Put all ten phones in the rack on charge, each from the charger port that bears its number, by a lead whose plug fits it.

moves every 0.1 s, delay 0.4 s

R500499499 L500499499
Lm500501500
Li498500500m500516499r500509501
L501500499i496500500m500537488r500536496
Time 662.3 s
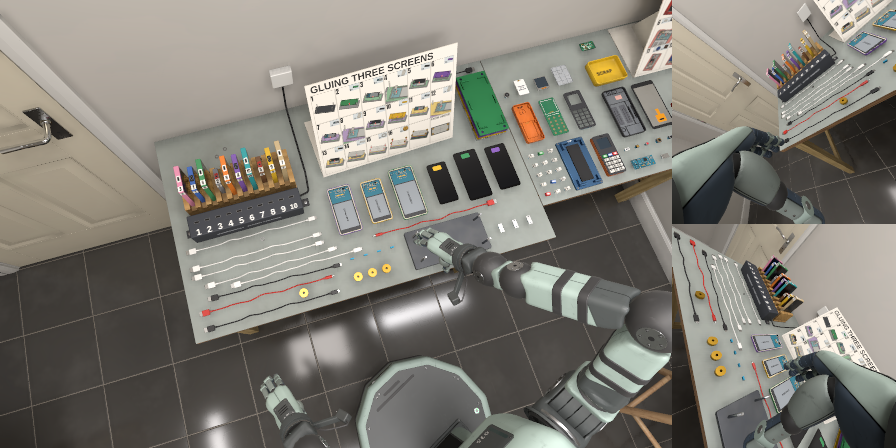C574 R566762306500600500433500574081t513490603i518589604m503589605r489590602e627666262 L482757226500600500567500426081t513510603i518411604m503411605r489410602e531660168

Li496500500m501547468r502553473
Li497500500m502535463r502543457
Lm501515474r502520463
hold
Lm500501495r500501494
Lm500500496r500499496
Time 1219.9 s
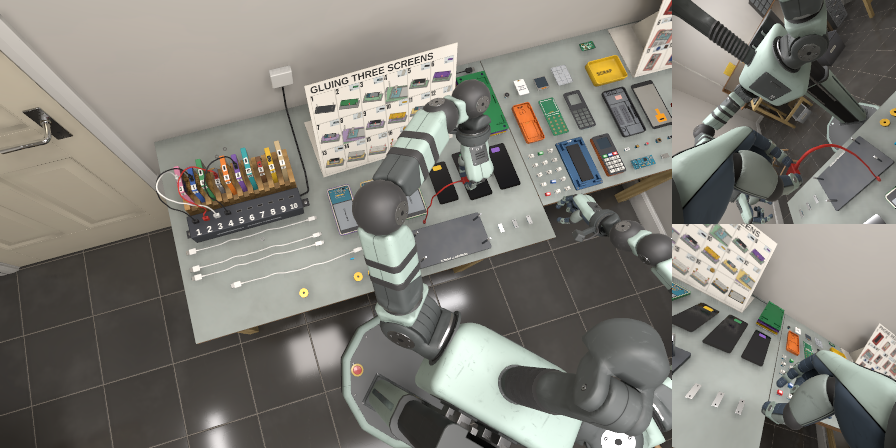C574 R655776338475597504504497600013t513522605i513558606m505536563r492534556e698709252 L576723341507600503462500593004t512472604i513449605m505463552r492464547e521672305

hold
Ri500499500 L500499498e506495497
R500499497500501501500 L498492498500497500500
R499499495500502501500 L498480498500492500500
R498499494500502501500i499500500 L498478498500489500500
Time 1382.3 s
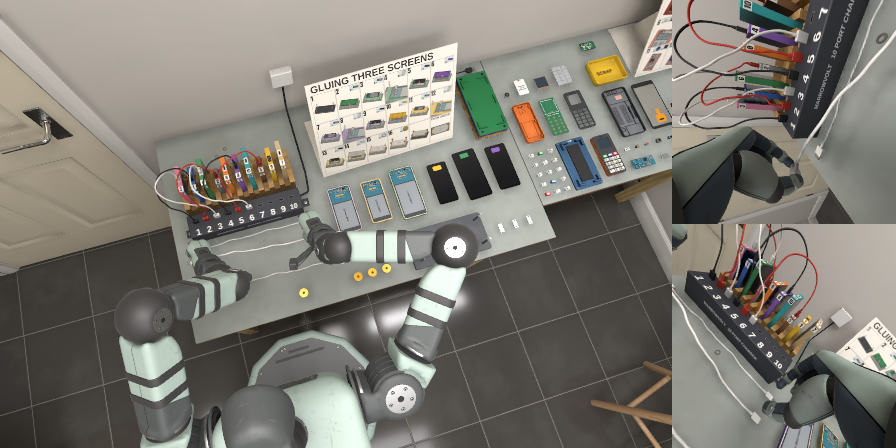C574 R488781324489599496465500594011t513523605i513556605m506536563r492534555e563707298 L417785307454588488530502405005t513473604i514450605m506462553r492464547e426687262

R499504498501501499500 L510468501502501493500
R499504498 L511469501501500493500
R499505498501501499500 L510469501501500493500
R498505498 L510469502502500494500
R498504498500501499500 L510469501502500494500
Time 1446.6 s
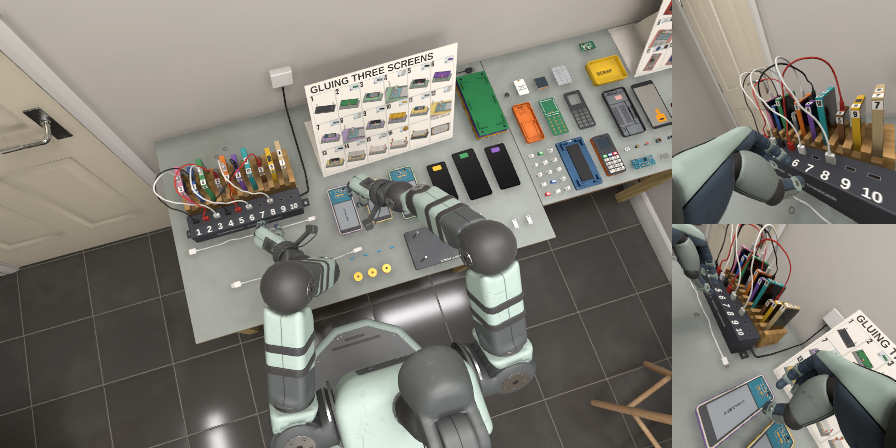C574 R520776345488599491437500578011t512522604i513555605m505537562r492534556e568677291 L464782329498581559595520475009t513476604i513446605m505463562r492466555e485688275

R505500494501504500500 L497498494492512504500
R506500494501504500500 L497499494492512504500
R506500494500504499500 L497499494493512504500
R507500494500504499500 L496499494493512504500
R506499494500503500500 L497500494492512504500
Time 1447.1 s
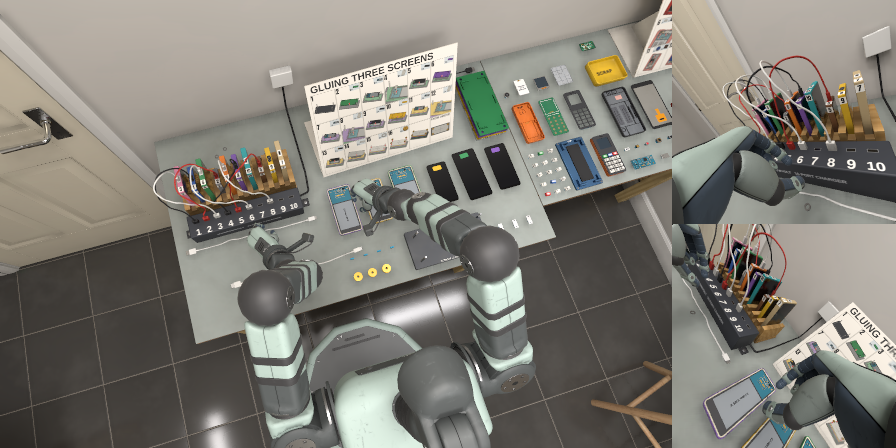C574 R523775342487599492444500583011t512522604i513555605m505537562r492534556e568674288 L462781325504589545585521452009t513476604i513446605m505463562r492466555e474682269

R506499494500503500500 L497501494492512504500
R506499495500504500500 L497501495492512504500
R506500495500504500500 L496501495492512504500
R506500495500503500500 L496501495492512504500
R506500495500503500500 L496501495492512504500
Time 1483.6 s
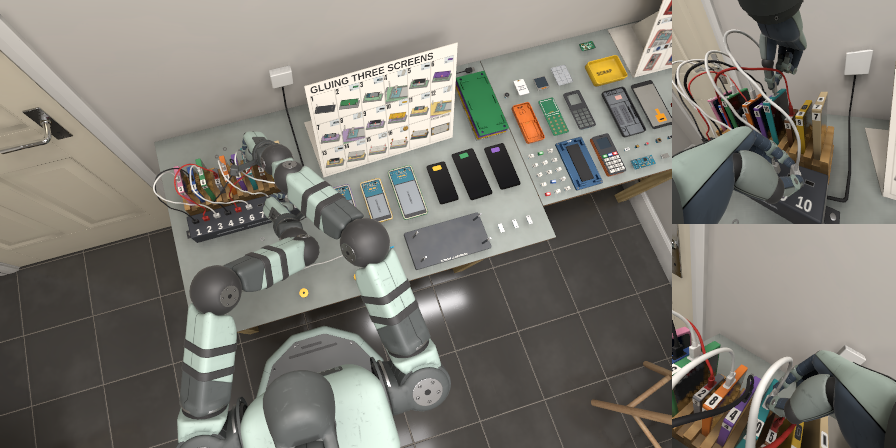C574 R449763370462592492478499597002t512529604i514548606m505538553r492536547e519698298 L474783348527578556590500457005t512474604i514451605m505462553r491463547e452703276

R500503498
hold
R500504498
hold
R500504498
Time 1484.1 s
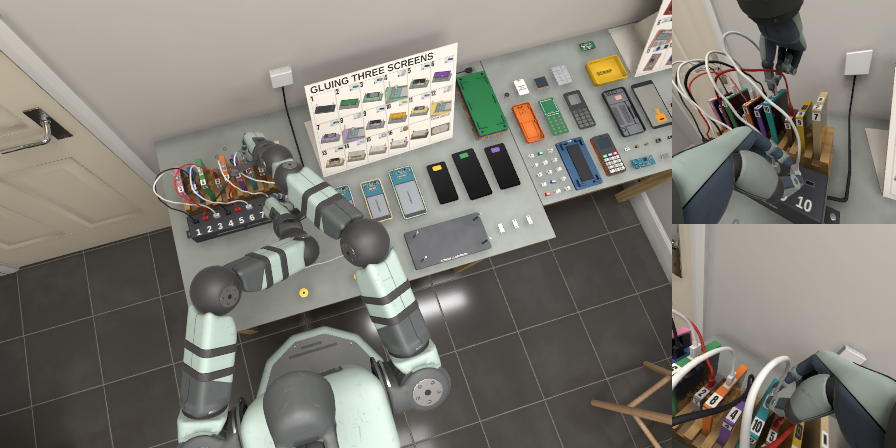C574 R449764369462592493478499597001t512530604i515548606m505538553r492536547e519698298 L474783348526578556590500457005t512474604i514451605m505462553r491463547e452703276

hold
hold
R500505498
hold
hold
hold
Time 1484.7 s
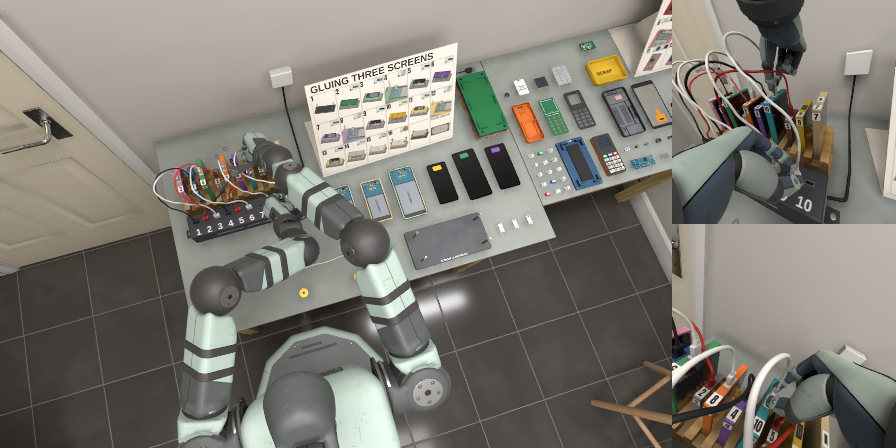C574 R449764369461592493478498597001t513530604i515549606m505538553r492536547e519698298 L474783348526578556590500457005t512474604i514451605m505462553r491463547e452703276

Rt502518493i502480491
R499506498t502522491i503477489
R499507498
R500507498i504477489
R500507498
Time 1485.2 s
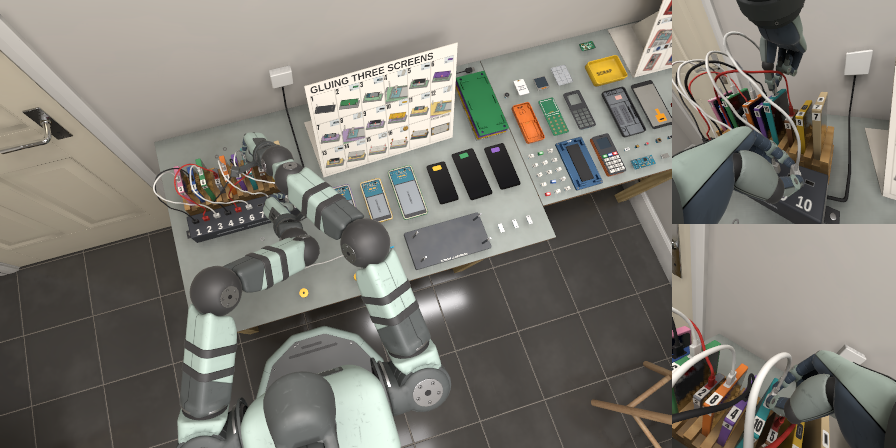C574 R449764369461592493478498597001t513530604i515549606m505538553r492536547e519698298 L474783347526578556590500457005t512474604i514451605m505462553r491463547e452703276

R500508498
hold
hold
R499507498
R500507497
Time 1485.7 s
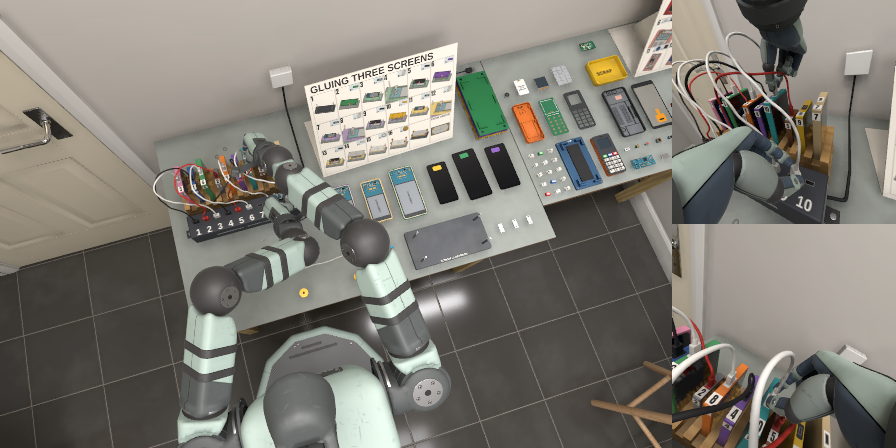C574 R449765370461592493478498597001t513530604i513548606m505538553r492536547e519699298 L474783347526578556590500457005t512474604i514451605m505462553r491463547e452703276

hold
R500507498
R500508498
hold
R500508498
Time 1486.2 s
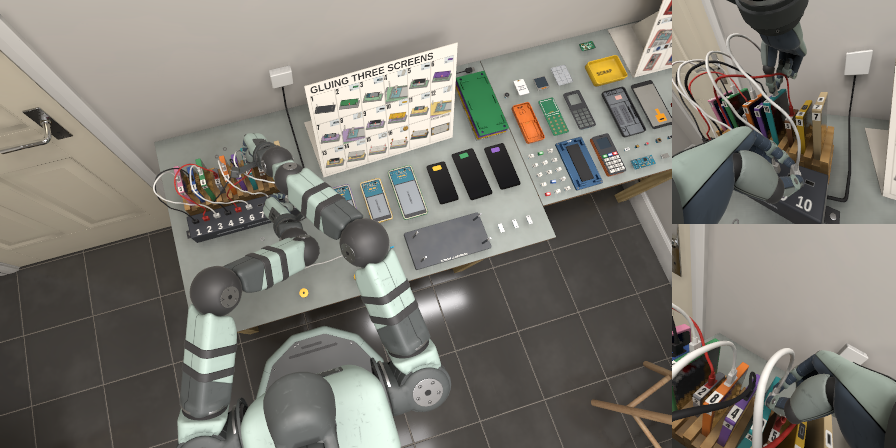C574 R449765369461592493478498597001t513530604i513548606m505538553r492536547e519699298 L474783347526578556590500457005t512474604i514451605m505462553r491463547e452703276

Lt503490497
R500509498
hold
hold
Lt500490497
hold
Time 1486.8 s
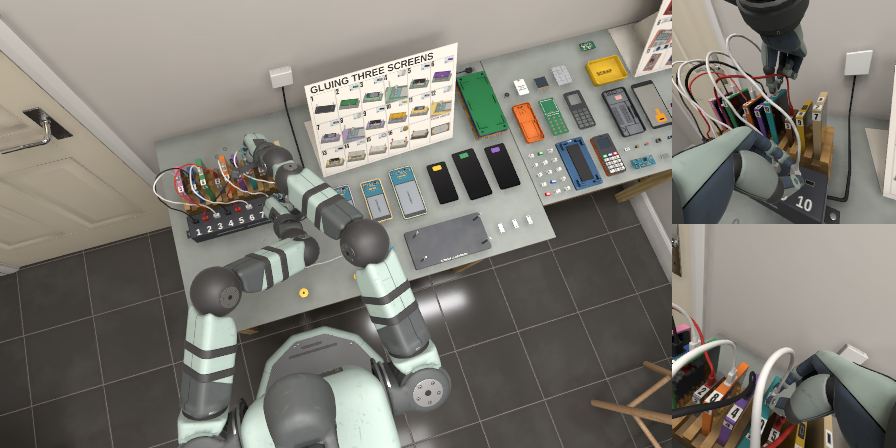C574 R449766370461592493478498597001t513530604i513548606m505538553r492536547e519699298 L474783347526578556590500457005t512474604i514451605m505462553r491463547e452703276

hold
hold
hold
R499501499
R499501498
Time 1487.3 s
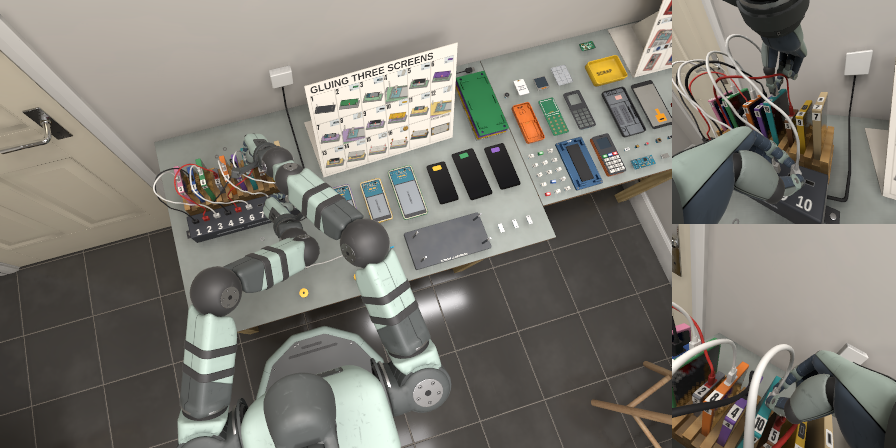C574 R449766370461592493478498597001t513530604i513548606m505538553r492536547e519700298 L474783347526578556590500457005t513474604i514451605m505462553r491463547e452703276

R499502497t502517494i503483493m500499502r500499502
R500501497t501508498i501493497m500499503r500499504
R501500497t500497500i499504500m500499508r500497506
Rt500493500i499508500m500499507r500498506
Rt500492500i499508499r500500505
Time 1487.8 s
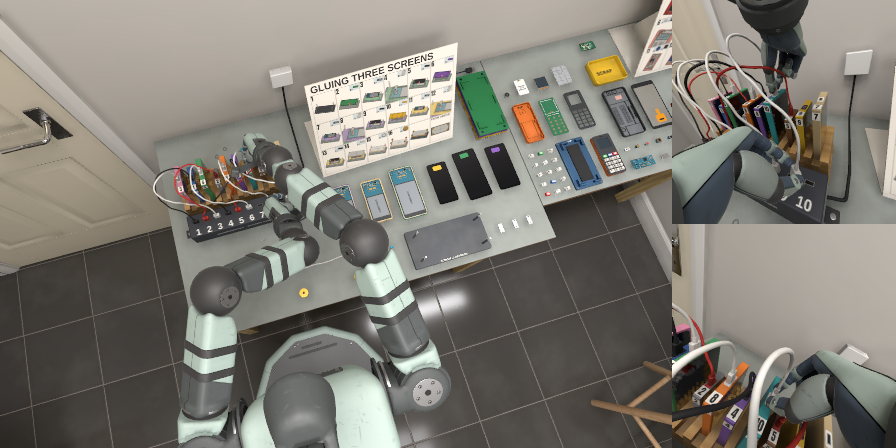C574 R449766370461592492478499597001t512530604i513548606m505538553r492536547e519700298 L474783348527578556590500457005t513474604i514451605m505462553r491463547e452703276

Rt501495500m500500502
Rt500499500i500502500m500500502
Ri500499500m500500501
hold
Ri500499500
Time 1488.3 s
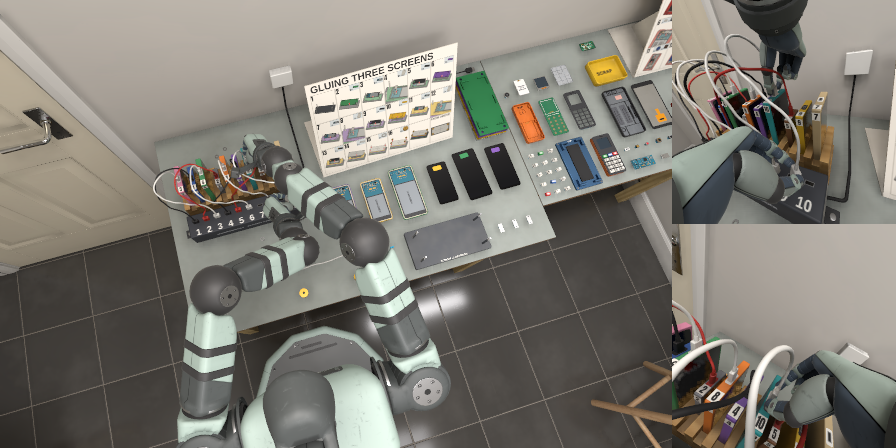C574 R449766369462592492478499597011t512523604i512556605m505536561r492534555e519699298 L474783348527578556590500457005t513474604i514451605m505462553r491463547e452703276

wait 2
R502495500
R504489501
R506481503
R506476505
R504472508
R503470510
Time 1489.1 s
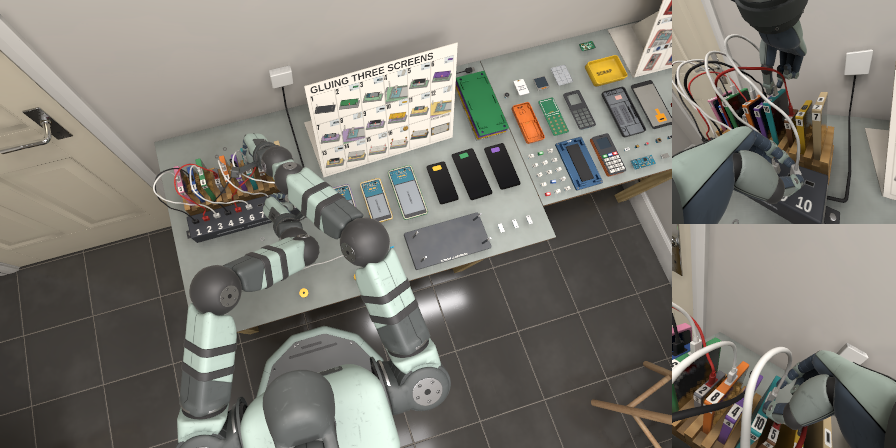C574 R449764370462592492478499597011t512523604i513556605m505536562r492534555e520698298 L474783348527578556590500457005t513474604i514451605m505462553r491463547e452703276

R506469509
R512470508
R519474506501498500500
R524480503501496499500
R528485500501495499500
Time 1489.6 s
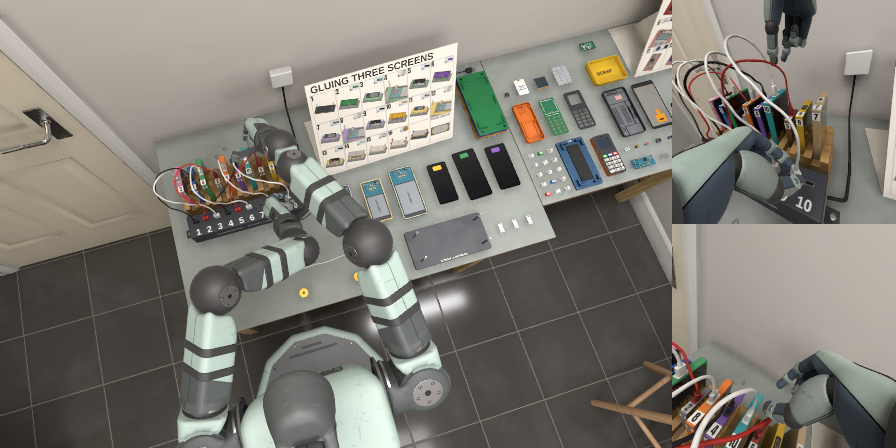C574 R451752374462592492478499597011t512523604i513556605m505536562r492534555e520696297 L474783348527578556590500457005t513474604i514451605m505462553r491463547e452703276

R532487499501495499500
R534489499501495498500
R534493498500494498500
R534497496501492498500
R533500495501491498500 Lt500490498i501510497
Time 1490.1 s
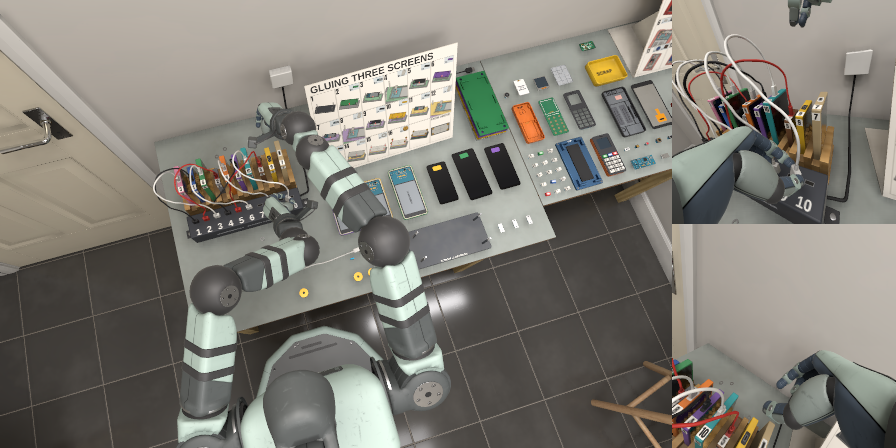C574 R463741377463593491472498596011t512523604i513556605m505536562r492534555e527691296 L474783348527578556590500457005t513474604i514451605m505462553r491463547e452703276

R533503492501490497500
R532506490502489497500
R531509488502489497500
R531511487501489497500
R530513487501489497500
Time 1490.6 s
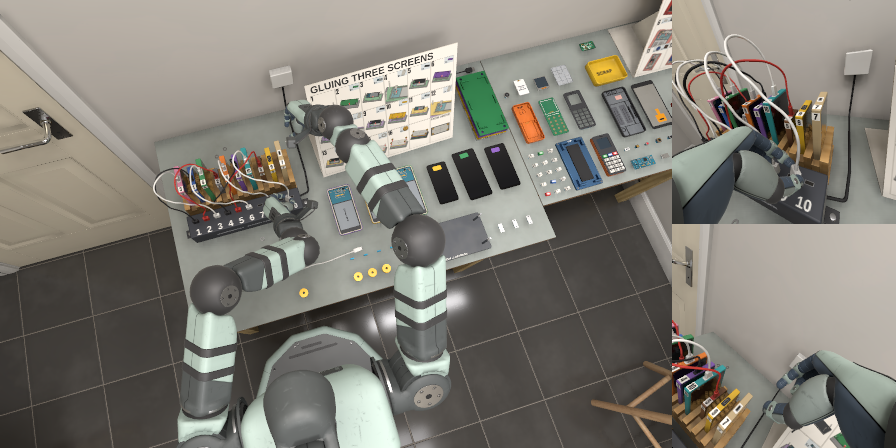C574 R483739375469594488458497591011t512523604i513556605m505536562r492534555e544684295 L474783348527578556590500457005t512474605i514451606m505462553r491463547e452703276

R528515487502489497500
R524515488502489497500
R522516489501489497500
R520519489501488497500
R519522489502488497500
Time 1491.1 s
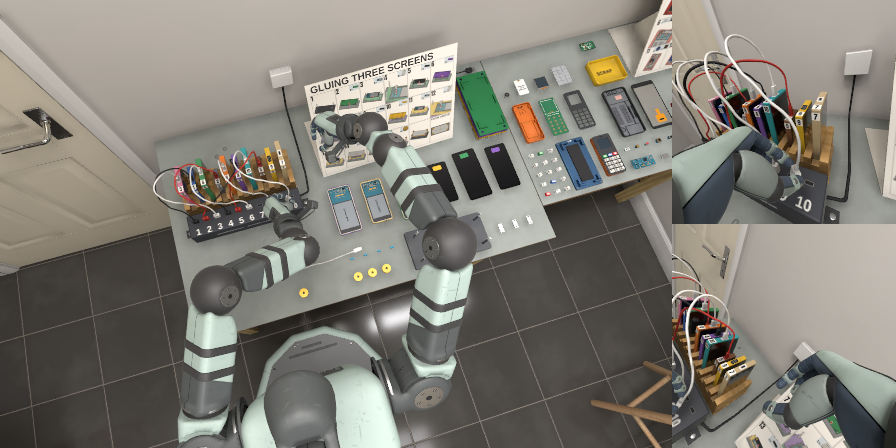C574 R499746370476596486441497581011t512523604i513556605m505536562r492534555e556683293 L474783348526578556590500457005t512474605i514451606m505462553r491463547e452703276

R518525490502489497500
R516528491501489497500
R514530491501489497500
R512531491502489497500
R509531493502491498500
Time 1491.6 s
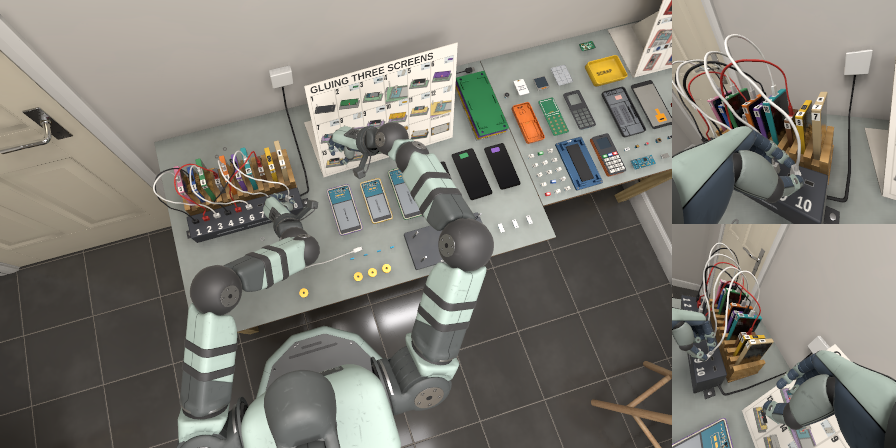C574 R509755365483597485427498568011t512523604i513556605m505536562r492534555e561684294 L474783348526578556590500457005t512474605i514451606m505462553r491463547e452703276

R507531495501493498500
R504529496
R502526496
R501521497500500500500
R500514498
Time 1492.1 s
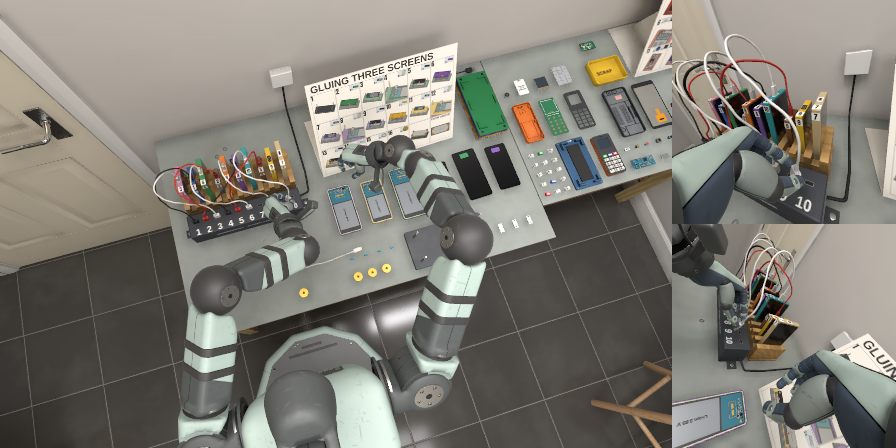C574 R516773362491598485415500553011t512523604i513556605m505536562r492534555e563692299 L474783348526578556590500457005t512474605i514451606m505462553r491463547e452703276

R499507499
R499502499
hold
hold
hold
